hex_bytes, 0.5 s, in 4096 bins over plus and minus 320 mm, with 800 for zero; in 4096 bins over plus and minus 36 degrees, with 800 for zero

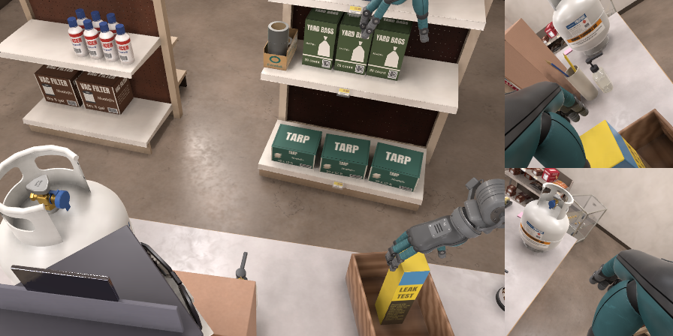R 286 471 828, 0 100 0, -98 0 19, 96, tips 15 -12 123, 21 106 124, 4 106 125, -13 107 122. L 356 859 548, -1 100 0, 100 1 6, 96, tips 15 13 123, 21 -105 124, 4 -106 125, -12 -107 121. Base. Camera 1152, -1 72 69, 100 1 0

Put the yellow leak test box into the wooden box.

8008008008008008000008008008008008008008008008008008008007F9803633800800800000800800800800800800800800800800800800800800800
